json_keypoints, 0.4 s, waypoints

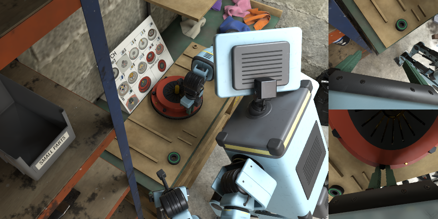R 427 -19 72, 0 0 -100, -13 -99 0, 14. L 289 399 154, 33 -35 -88, -72 -70 0, 110. Base. Camera 89 724 1237, 31 -48 -82, -84 -55 0
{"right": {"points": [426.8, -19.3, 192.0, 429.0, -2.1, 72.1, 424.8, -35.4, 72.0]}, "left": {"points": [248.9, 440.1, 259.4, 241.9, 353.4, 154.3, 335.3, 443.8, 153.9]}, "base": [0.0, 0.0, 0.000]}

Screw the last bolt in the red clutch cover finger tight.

{"right": {"points": [428.8, -16.1, 192.0, 435.7, -8.1, 72.0, 422.5, -23.1, 72.0]}, "left": {"points": [248.8, 439.8, 259.6, 241.8, 353.1, 154.4, 335.3, 443.5, 154.0]}}
